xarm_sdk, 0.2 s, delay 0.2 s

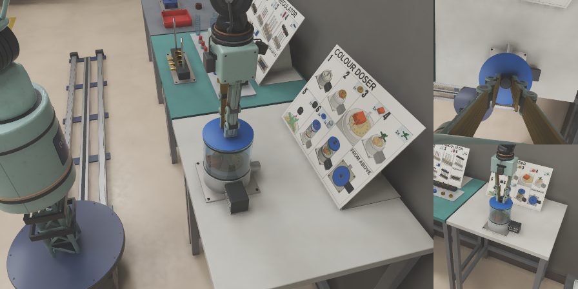R 630 -302 204, 0 0 -100, 2 -100 0, 26. Base. Camera 426 -978 786, 18 71 -68, 97 -24 1
arm.set_servo_cartesian([630.0, -301.5, 204.0, -180.0, 0.2, 1.2])
arm.set_gripper_position(124)
base.move(0.0, 0.0, 0.0)

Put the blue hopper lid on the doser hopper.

arm.set_servo_cartesian([630.5, -301.7, 199.2, -180.1, 0.1, 1.2])
arm.set_gripper_position(5)
